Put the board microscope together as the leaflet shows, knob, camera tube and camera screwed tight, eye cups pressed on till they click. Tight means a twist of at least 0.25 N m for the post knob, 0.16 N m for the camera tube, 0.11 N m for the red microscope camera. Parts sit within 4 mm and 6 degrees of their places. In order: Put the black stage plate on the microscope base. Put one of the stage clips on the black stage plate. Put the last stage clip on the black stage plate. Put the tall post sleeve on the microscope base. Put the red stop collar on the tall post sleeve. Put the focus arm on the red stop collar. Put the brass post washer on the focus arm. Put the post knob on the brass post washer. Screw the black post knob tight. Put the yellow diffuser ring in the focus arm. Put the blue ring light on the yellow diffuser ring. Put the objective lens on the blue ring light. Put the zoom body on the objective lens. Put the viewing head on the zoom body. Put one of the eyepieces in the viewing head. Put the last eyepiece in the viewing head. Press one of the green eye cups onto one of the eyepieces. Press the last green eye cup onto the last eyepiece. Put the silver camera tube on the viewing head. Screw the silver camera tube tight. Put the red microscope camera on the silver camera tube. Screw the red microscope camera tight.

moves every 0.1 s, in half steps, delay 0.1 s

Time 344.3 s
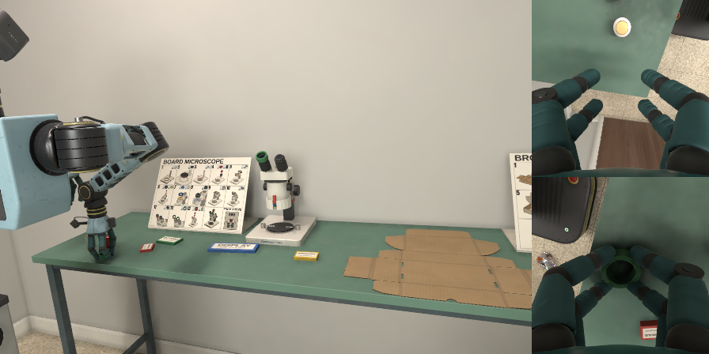C512 R354617541500600500498500600012t520488629i519517630m481513630r481485630e413525510 L317577571500600500483500401039t518528631i519472631m481472631r481528631e249519537

R501454497
R501452497
R501460497
R501474497
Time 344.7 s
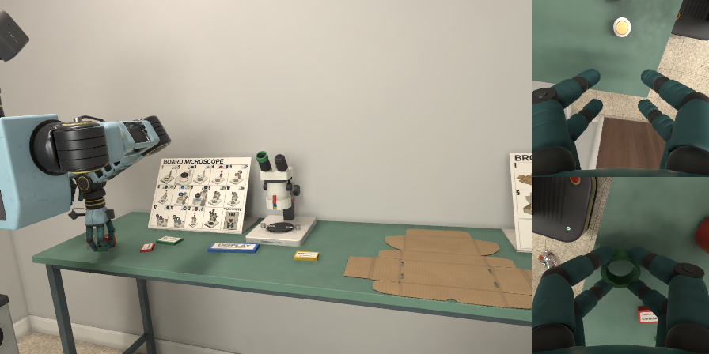C512 R354610541500600500498500600014t520487629i519516630m481514630r481485630e415521510 L317577571500600500483500401039t518528631i519472631m481472631r481528631e249519537

hold
R501496497
Ri501472485m501473485
R501498497
R501494497
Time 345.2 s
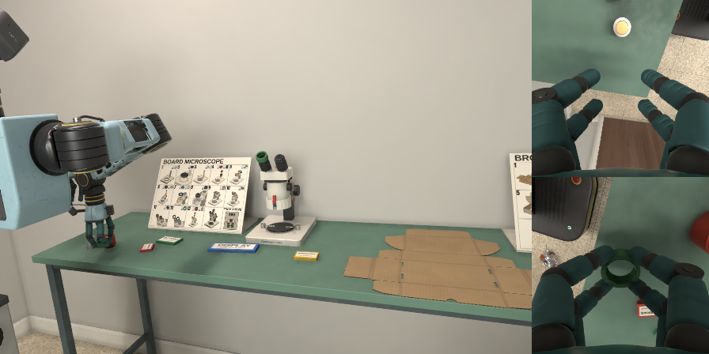C512 R354607541500600500498500600014t520486629i519516630m481515630r481485630e416519510 L317577571500600500483500401039t518528631i519472631m481472631r481528631e249519537

R501472497
R508446497502500499500e515466495
R525420500504500499500e528448490
R547408500508500497500e548434479
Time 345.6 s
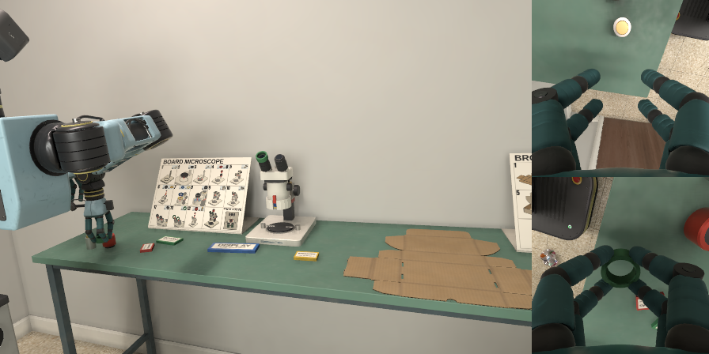C512 R355602541501600501498499600014t520486629i519516630m481515630r481485630e417517509 L317577571500600500483500401039t518528631i519472631m481472631r481528631e249519537

R574414499509502497500t498516493i501472485m501473485r501528484
R594430501511502496500
R607442503511502496500i501472485m501473485r501528484
R614450504511502496500i501472485m501473485r501528484
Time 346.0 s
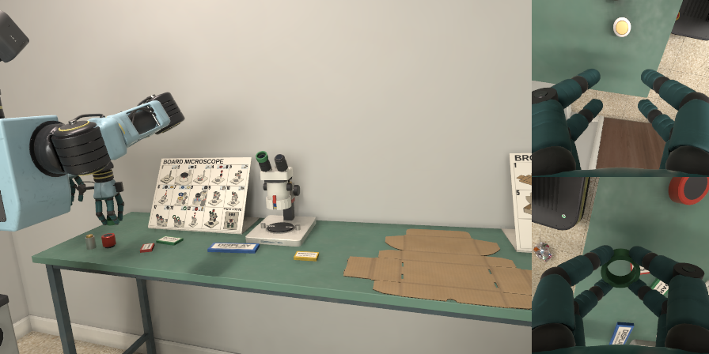C512 R368587542502600507498493600014t520486629i519516630m481515630r481485630e428506504 L317577571500600500483500401039t518528631i519472631m481472631r481528631e249519537

R616454504511502494500i501472485m501473485r501528484e579468440
R618456503513502493500i502472484m502473485r501528484e573472436
R615456502513502493500i502472484m502473485r502528484e571476430
R617456501513502493500i502472485m502473485r502528484e566484428
